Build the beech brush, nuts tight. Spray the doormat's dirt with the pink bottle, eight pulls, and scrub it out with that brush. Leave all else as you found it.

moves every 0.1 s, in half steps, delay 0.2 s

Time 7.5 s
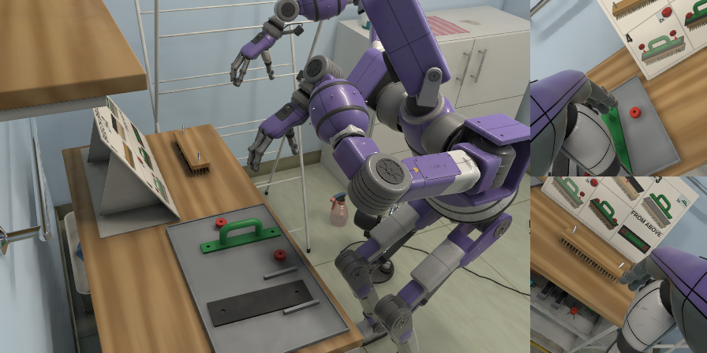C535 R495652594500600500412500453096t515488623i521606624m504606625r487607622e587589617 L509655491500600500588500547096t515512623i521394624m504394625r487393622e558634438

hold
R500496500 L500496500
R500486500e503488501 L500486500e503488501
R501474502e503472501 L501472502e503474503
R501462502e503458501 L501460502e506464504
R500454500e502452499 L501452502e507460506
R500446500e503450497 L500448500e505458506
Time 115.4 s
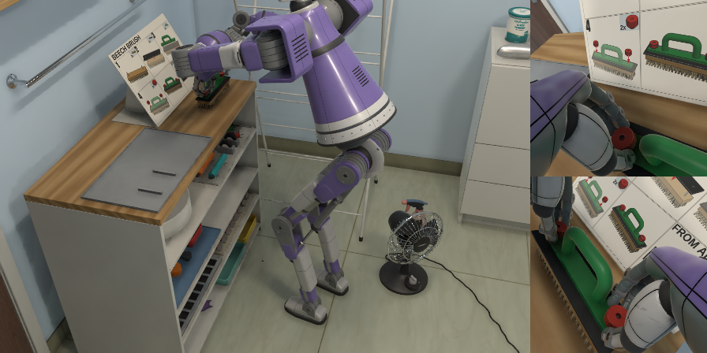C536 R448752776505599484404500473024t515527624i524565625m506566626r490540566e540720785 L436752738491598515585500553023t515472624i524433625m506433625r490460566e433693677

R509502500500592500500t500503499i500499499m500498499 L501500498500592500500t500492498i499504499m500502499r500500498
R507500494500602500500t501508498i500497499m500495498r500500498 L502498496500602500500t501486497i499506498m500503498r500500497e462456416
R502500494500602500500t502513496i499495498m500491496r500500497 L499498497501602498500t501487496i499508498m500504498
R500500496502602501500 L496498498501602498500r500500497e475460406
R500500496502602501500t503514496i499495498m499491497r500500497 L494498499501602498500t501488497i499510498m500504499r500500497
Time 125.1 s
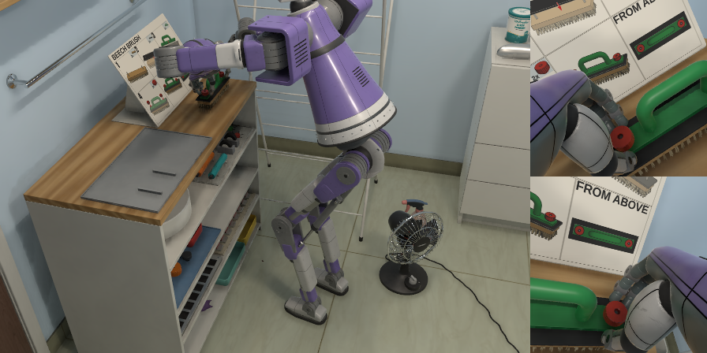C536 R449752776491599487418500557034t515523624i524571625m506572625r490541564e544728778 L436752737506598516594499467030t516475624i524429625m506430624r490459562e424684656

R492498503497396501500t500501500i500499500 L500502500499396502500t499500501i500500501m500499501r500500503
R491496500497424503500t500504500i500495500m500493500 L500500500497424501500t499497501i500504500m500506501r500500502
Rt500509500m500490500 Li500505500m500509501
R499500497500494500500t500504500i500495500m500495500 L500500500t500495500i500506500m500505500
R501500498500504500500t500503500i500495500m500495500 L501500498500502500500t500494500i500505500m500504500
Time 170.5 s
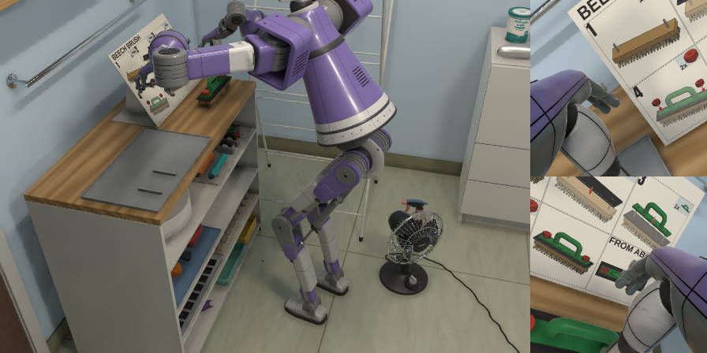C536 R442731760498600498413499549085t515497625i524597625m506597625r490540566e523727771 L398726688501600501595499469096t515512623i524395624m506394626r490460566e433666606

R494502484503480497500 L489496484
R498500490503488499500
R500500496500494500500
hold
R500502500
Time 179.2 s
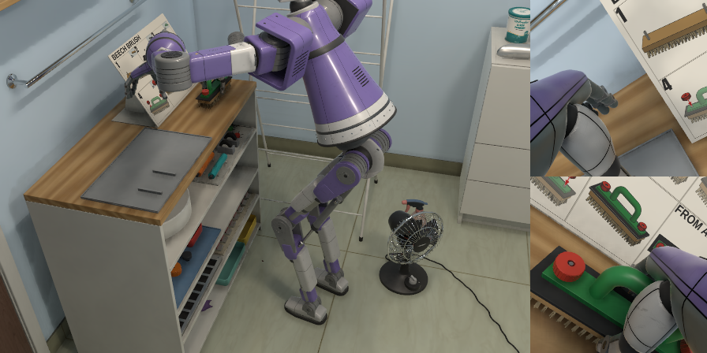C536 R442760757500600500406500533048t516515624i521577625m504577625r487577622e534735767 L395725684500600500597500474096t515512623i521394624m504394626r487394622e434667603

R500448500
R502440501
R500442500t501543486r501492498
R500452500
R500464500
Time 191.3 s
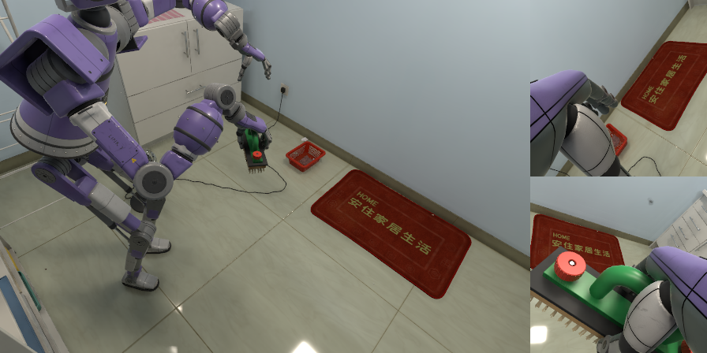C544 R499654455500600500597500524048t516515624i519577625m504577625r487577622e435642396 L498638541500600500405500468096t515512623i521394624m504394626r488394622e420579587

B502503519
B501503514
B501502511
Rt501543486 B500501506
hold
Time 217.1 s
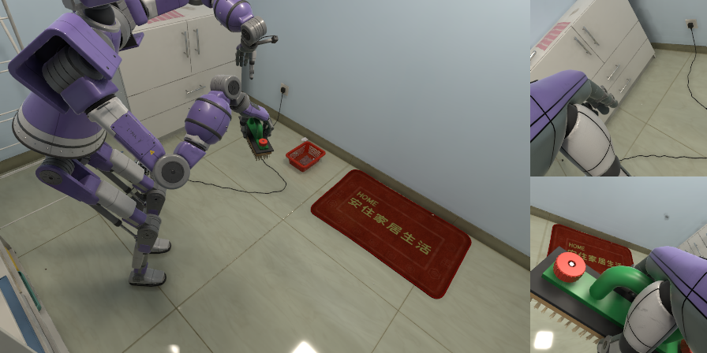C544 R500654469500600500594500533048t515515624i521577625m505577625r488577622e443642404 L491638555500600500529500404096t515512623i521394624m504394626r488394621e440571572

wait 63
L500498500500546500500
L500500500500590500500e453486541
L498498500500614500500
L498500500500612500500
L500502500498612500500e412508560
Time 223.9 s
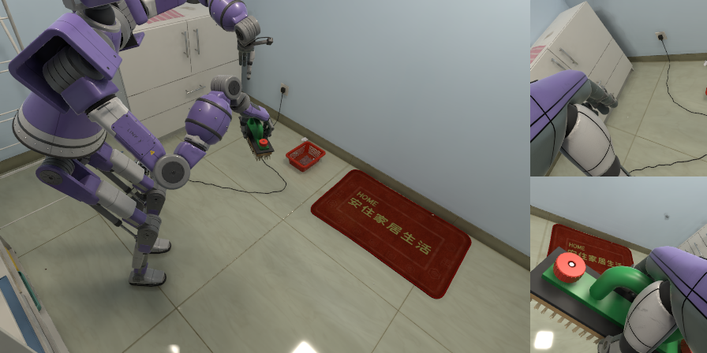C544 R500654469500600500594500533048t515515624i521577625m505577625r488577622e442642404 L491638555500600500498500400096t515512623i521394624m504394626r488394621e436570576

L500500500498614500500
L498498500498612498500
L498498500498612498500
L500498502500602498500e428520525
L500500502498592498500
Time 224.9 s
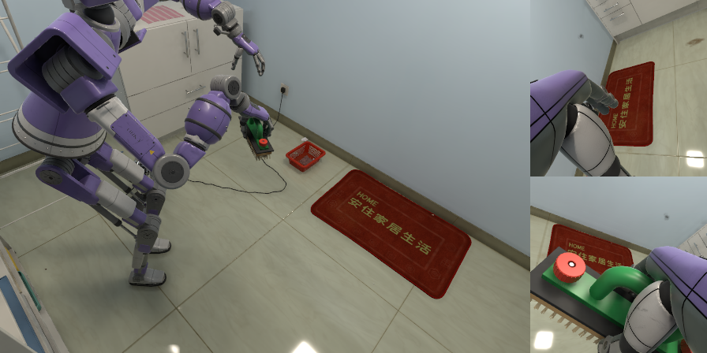C544 R500654469500600500594500533048t515515624i521577625m505577625r488577622e442642404 L491638555499600501408499538096t515512623i521394624m504394626r488394621e403577595

L496478504487510481500
L494476504484504479500
L496476502484504479500
L498478502484506479500
L498484502489504485500
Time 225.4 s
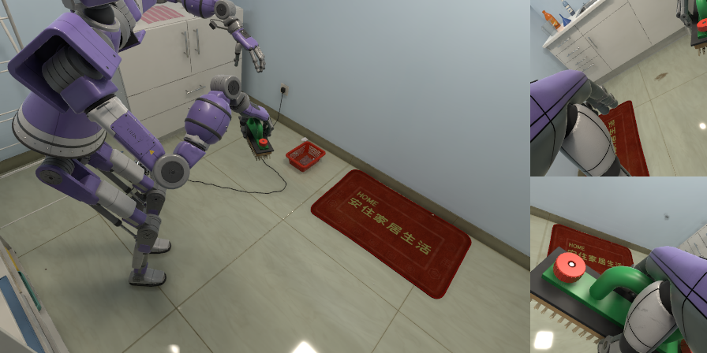C544 R500654469500600500594500533048t515515624i521577625m505577625r488577622e442642404 L491634555512599492419514558096t515512623i521394624m504394626r488394621e397580596

hold
L498498500498500498500
hold
L500500500
hold
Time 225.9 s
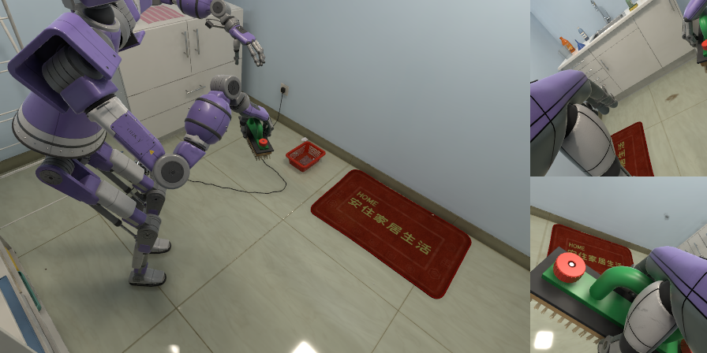C544 R500654469500600500594500533048t515515624i521577625m505577625r488577622e442642404 L491630555522596484423528558096t515512623i521394624m504394626r488394621e392583597

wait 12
Rt503543486m499486495r500492498
hold
hold
hold
hold
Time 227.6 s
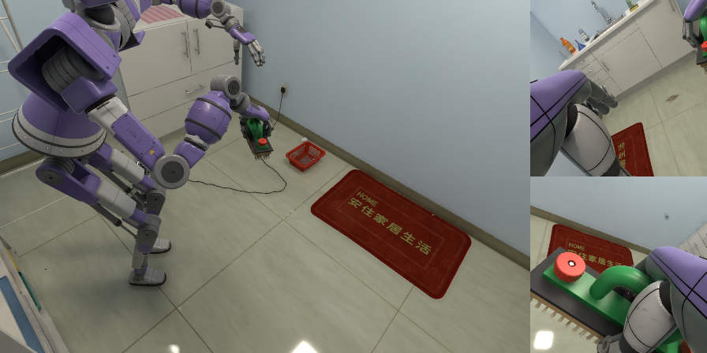C544 R500654469500600500594500533048t516514624i521577625m503577625r487577622e442642404 L491630555522596483423528558096t515512623i521394624m504394626r488394621e392583597

hold
hold
hold
Rt501543486m501487496
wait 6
Rt500543486i500475494
hold
hold
hold
hold
hold
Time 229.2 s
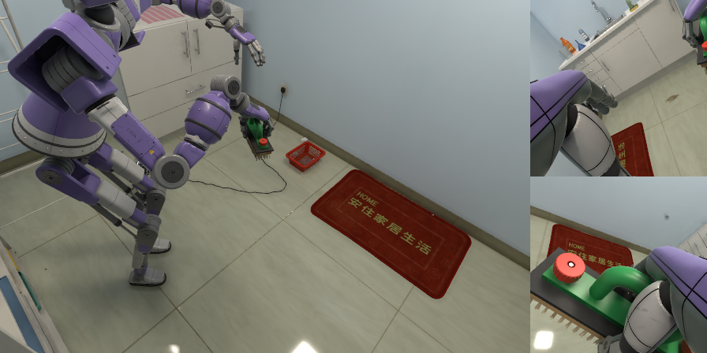C544 R500654469500600500594500533048t515514624i521577625m504577625r487577621e442642404 L491630555522596483423528558096t515512623i521394624m504394626r488394621e392583597

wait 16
L500500500498514500500
L500500502498528498500
L502500502496536496500
L500500502496536498500
L500500502496536498500
L502500502496534496500
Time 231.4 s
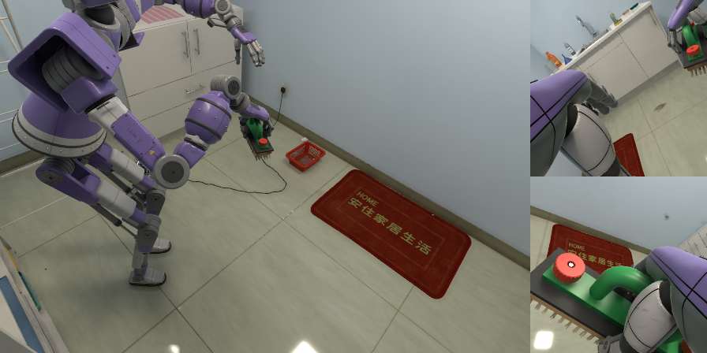C544 R500654469500600500594500533048t515514624i521577625m504577625r487577621e442642404 L491630555520595477436530571096t515512623i521394624m504394626r488394621e397582596

L502502502496534496500
L502500502496536498500
L502500500496534498500
L502500500496532496500
L500500500498520498500
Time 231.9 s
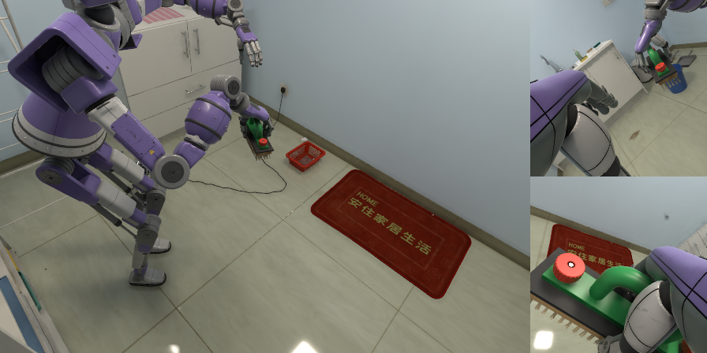C544 R500654469500600500594500533048t515514624i521577625m504577625r487577621e442642404 L491630555513594468463534586096t515512623i521394624m504394626r488394621e408582594

hold
hold
L500500500500500500500
hold
hold
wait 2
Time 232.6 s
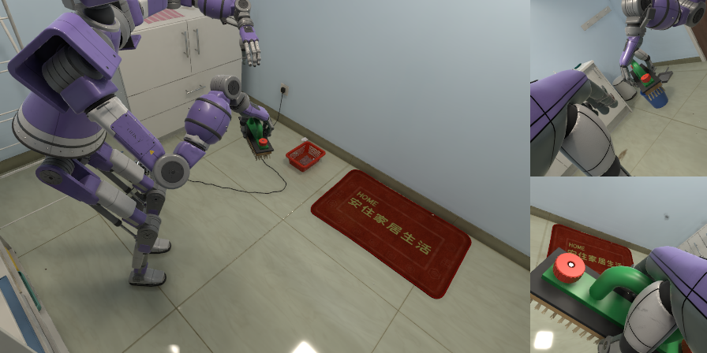C544 R500654469500600500594500533048t515514624i521577625m504577625r487577621e442642404 L491630555510593465474536589096t515512623i521394624m504394626r488394621e412583593

hold
hold
hold
hold
hold
hold
hold
Rt500543486r501493499
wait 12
Rt503543486m501486496r500493499
hold
hold
hold
hold
hold
Le496514500
Le496528500
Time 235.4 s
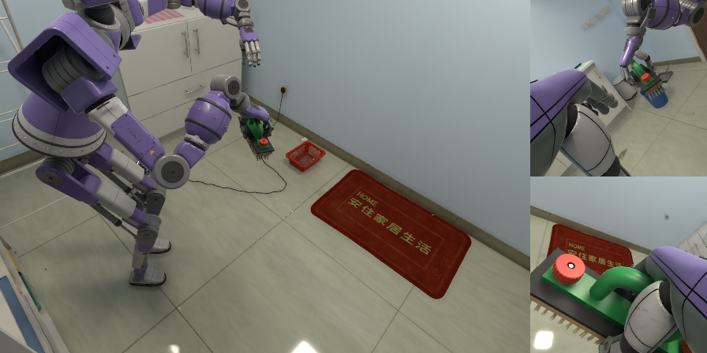C544 R500654469500600500594500533048t514515624i521577625m504577625r487578622e442642404 L491630555510593465474536589096t515512623i521394624m504394626r488394621e412583593

L498502502e498530502
Le496530500
Le498528500
L500496500500500500500e500524498
Le502528498
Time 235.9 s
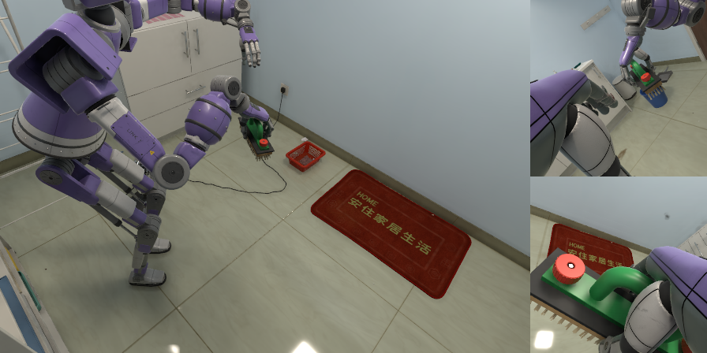C544 R500655469500600500594501533048t514514624i521577625m504577625r487578622e442642404 L491631555510593465474536590096t515512623i521394624m504394626r488394621e411589593

Le500528496
Le502530496
Le502532494
Rt504543486 Le504532494
Le503534492
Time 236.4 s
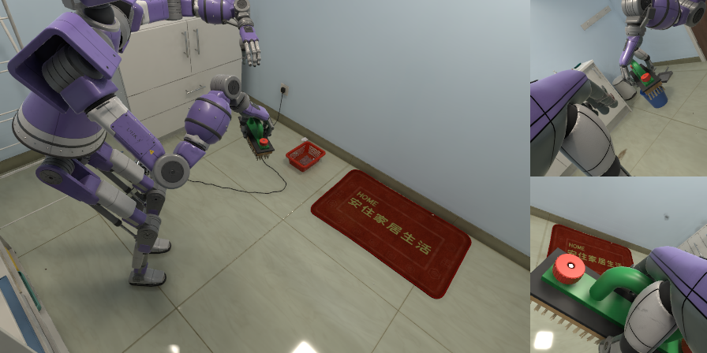C544 R500654469500600500594500533048t514515624i521577625m504577625r487578622e442642404 L491630555510593465474536590096t515512623i521394624m504394626r488394621e411598592

Le505538490
Le507538487
Le509538485
Le511544481
Le514546477
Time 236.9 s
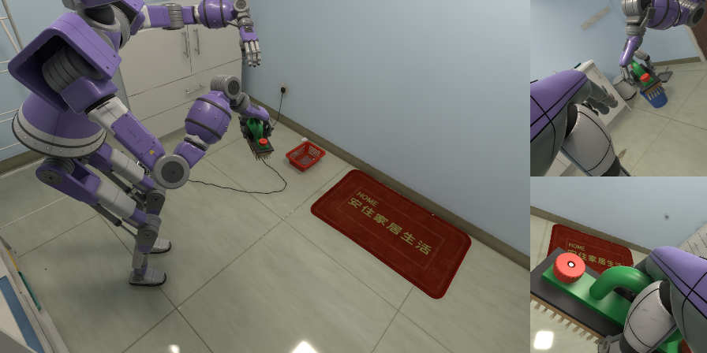C544 R500654469500600500594500533048t515515624i521577625m504577625r487577622e442642404 L491630555510593465474536590096t515512623i521394624m504394626r488394621e412605590

Le516546475
L500498500498492498500e501542480
L498496500492478495500
L496492500487468491500
L494492500487466491500e439522510
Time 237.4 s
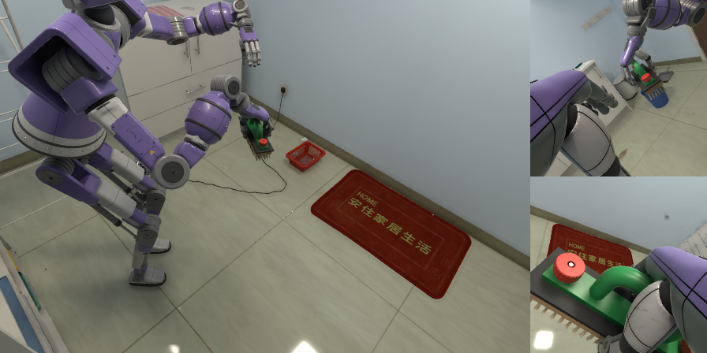C544 R500654469500600500594500533048t515515624i521577625m504577625r487577622e442642404 L491630555511593465472537589096t515512623i521394624m504394626r488394621e414617584

L496492500487466491500e440522506
L496492500485466491500e438520504
L496490500485468489500e440516502
L496492500485466489500e444520498
L496494498485466491500
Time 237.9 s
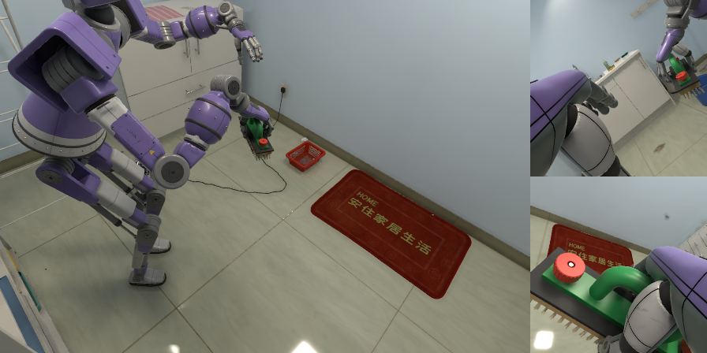C544 R500654469500600500594500533048t515515624i521577625m504577625r487577622e442642404 L491628555530587461451549572096t515512623i521394624m504394626r488394621e399622586

L496494498485466491500
L498492500489476493500
L498496500496488496500
hold
hold
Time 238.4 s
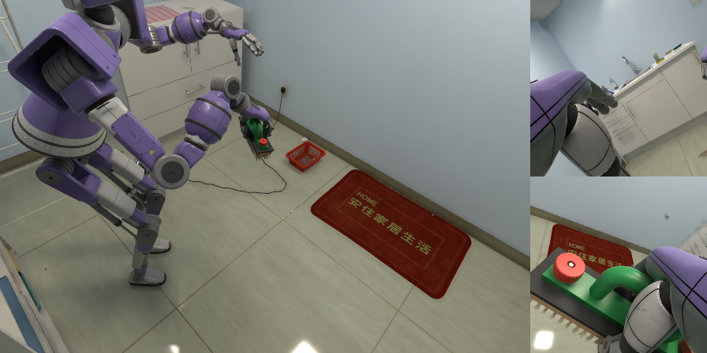C544 R500654469500600500594500533048t515515624i521577625m504577625r487577622e442642404 L491626555548579462438561549096t515512623i521394624m504394626r488394621e385627585

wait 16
Ri499475493m500487497
hold
hold
hold
hold
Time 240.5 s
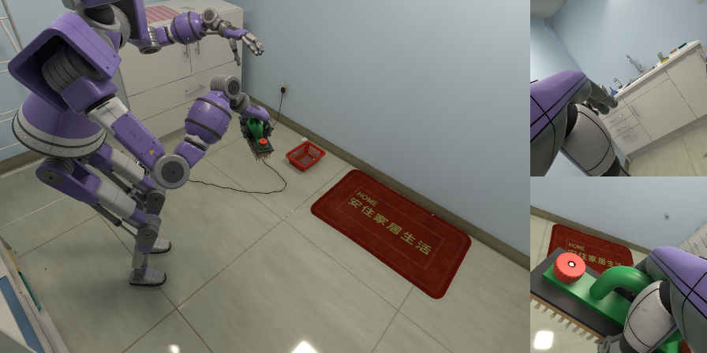C544 R500654469500600500594500533048t515515624i521577625m504577625r487577622e442642404 L491626555549579462438562548096t515512623i521394624m504394626r488394621e385627585

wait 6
L500504498509500509500
L502506498516500521500
L502506498520500527500
L500508498520500527500
L500508498520500525500
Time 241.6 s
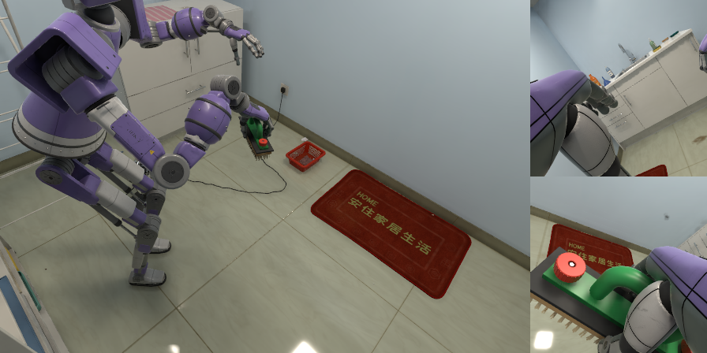C544 R500654469500600500594500533048t515515624i521577625m504577625r487577622e442642404 L491627555539587470431549553096t515512623i521394624m504394626r488394621e387619589

L500508498520500525500
L500508500520498525500
L500510500520498527500
L500510498520500527500
L502508498518500523500
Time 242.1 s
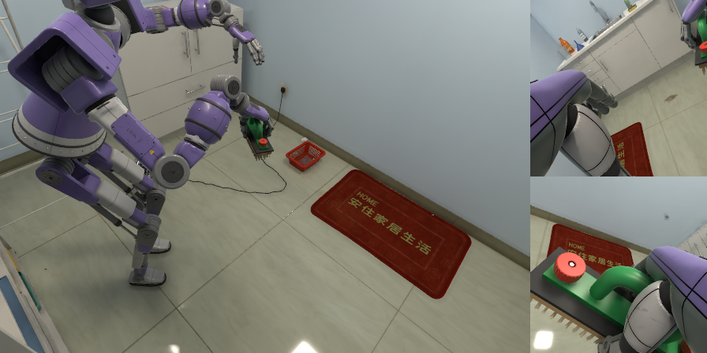C544 R500654469500600500594500533048t515515624i521577625m504577625r487577622e442642404 L490630555519597485423524559096t515512623i521394624m504394626r488394621e393610593

L502504500511500513500
L500502500504500506500
hold
hold
hold
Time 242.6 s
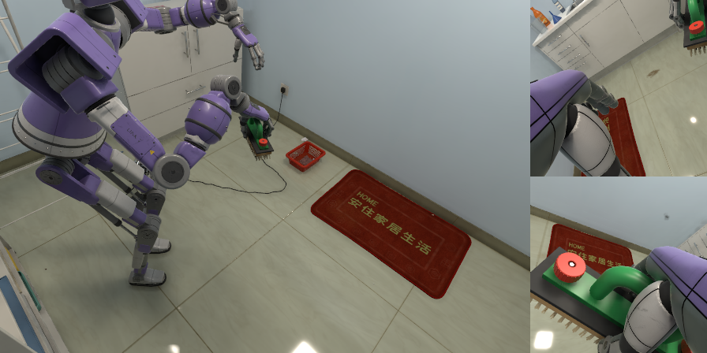C544 R500654469500600500594500533048t515515624i521577625m504577625r487577622e442642404 L490631555505600496421507560096t515512623i521394624m504394626r488394621e402609592

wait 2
B500500499
B501500495
B501501488
B502502480
B503503474
B505503467
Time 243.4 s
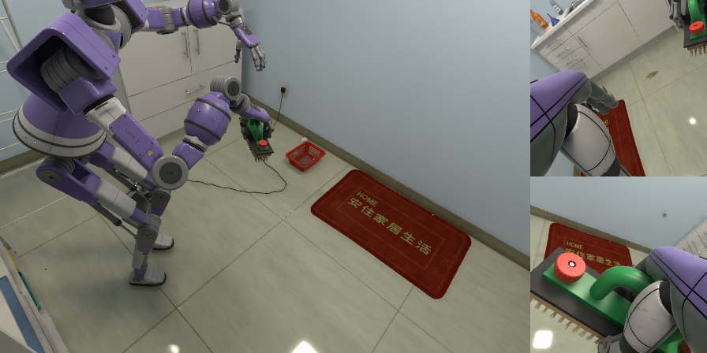C544 R500654465500600500595500530048t515515624i521577625m504577625r487577622e441642402 L493631552505600495423507563096t515512623i521394624m504394626r488394621e406609591

B505504461
Rt502543486 B506504455
B507505449
B507505443
B508506439
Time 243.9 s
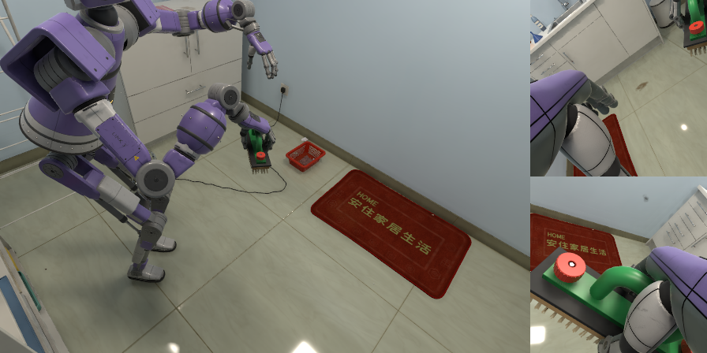C544 R501654450500600500598500518048t515515624i521577625m504577625r487577622e435642397 L505631538505600495431507572096t515512623i521394624m504394626r488394621e421609588

B508506434
B509507428
B510507425
B511507423
B511507420
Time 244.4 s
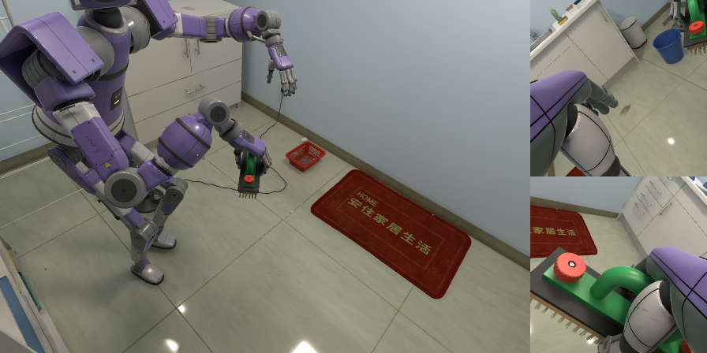C544 R497654424500600500600500494048t515515624i521577625m504577625r487577622e421642388 L521631507503600494451507587096t515512623i521394624m504394626r488394621e451609577

B511508416
B511508413
B511508414
B511508412
B512508412
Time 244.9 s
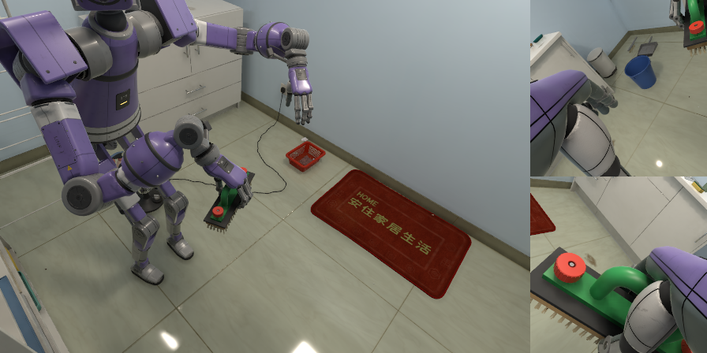C544 R484654393500600500593500464048t515515624i521577625m504577625r487577622e400642381 L532631465501600493478507597096t515512623i521394624m504394626r488394621e485609553

B512507414
B512508413
B511508415
B510508417
B510507419
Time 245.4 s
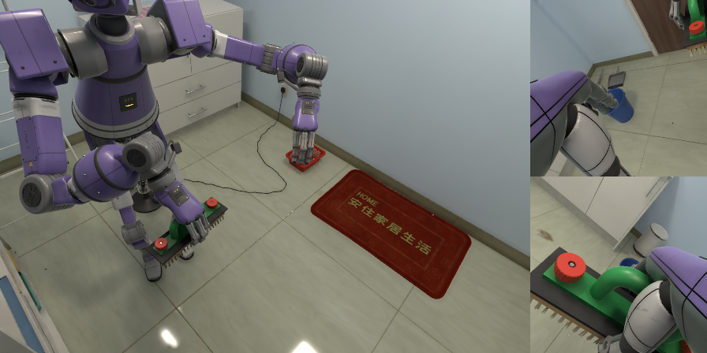C544 R459654365500600500577500437048t515515624i521577625m504577625r487577622e376642381 L528631419499600493510507599096t515512623i521394624m504394626r488394621e511609517

B510507421
B510507425
B510507429
B509506434
B508505437
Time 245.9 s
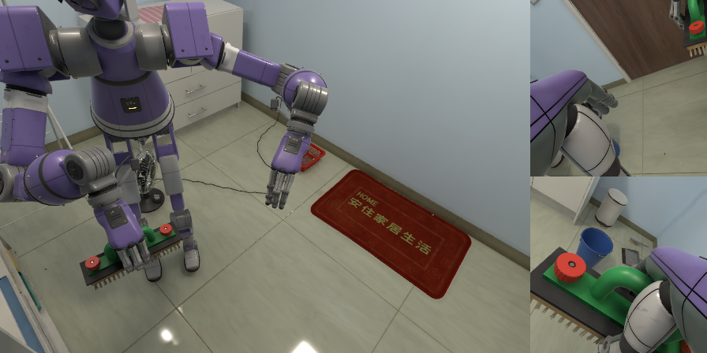C544 R429654348500600500554500416048t515515624i521577625m504577625r487577622e353642389 L511631378497600494540507591096t515512623i521394624m504394626r488394621e526609472

B507505444
B507505449
B506504456
B505504461
B504503467
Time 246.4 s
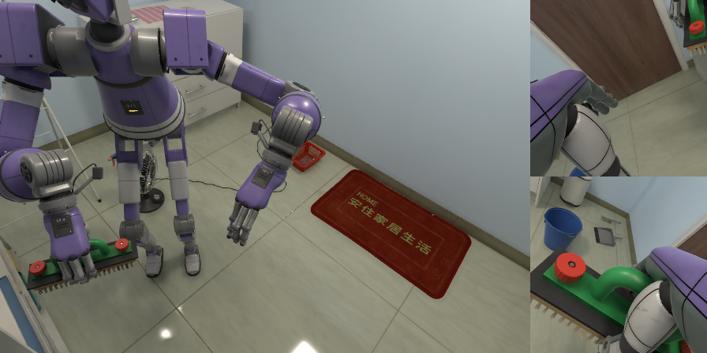C544 R407654341500600500537500407048t515515624i521577625m504577625r487577622e341642397 L494631355496600494557507582096t515512623i521394624m504394626r488394621e526609444

B503503475
B502502481
Rt501543486 B501501488
hold
hold
